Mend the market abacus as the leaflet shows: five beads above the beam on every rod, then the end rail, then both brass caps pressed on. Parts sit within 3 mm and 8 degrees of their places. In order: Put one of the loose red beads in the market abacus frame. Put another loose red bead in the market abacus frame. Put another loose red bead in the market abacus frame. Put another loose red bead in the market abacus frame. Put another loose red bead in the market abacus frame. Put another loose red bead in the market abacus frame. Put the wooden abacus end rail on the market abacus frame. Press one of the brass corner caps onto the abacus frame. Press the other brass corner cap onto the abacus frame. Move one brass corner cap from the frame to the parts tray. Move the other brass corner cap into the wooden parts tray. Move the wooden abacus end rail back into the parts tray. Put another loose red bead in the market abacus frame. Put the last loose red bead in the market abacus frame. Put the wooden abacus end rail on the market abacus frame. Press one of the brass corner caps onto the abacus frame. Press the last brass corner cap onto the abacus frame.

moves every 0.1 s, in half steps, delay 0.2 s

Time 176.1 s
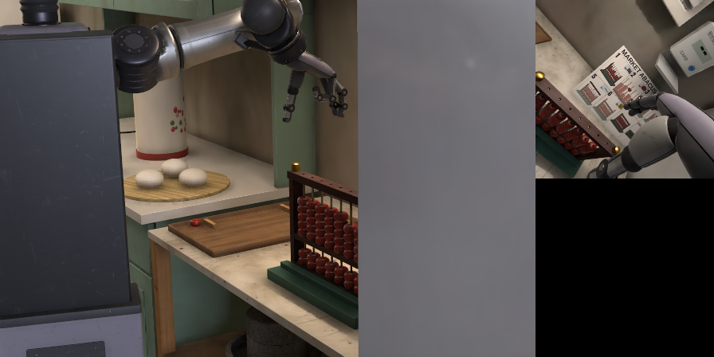C515 R514570623500600500589500546080t513489603i520589604m506589605r492534555e499535683

hold
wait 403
R501500497t500510501i500492501m500495500
R506504494t500517501i500485501m500488500
R518508486i500486501m500488500
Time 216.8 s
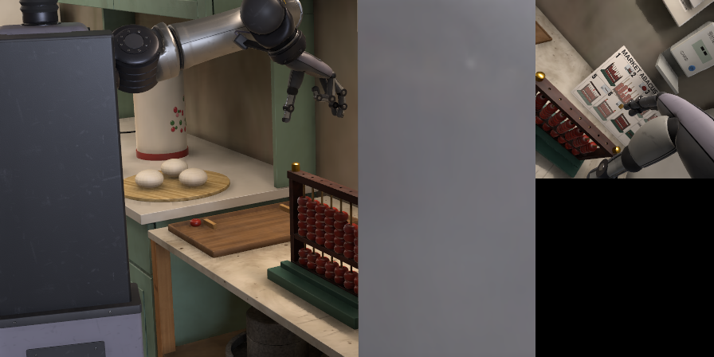C515 R514570623500600500589500546080t513490603i520589604m506589605r492534555e499535683

R529514482t500512500i500488500m500488500
R542522477t500513500i500488500m500488500
R554528474t500508500i500489500m500488500e515540472
R562532467t500507500i500495500m500489500
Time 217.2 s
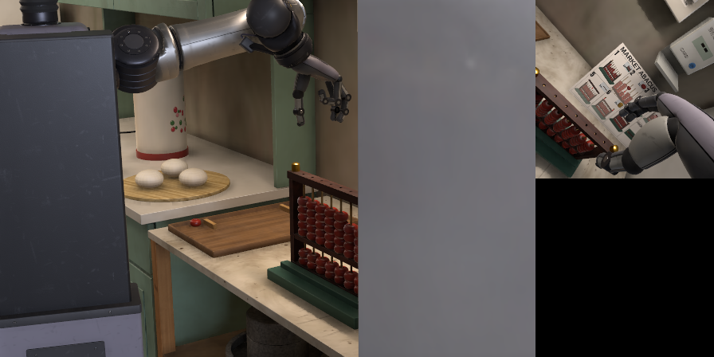C515 R517572621500600500589500546053t513507604i520572605m506575605r492534555e500536681

R563534462i500496500m500495500
R561542461t500501500i500499500m500499500e511548458
R556554466t500502500i500497500m500500499r500500499
R545564474t500501500i500499500m500498500r500500501
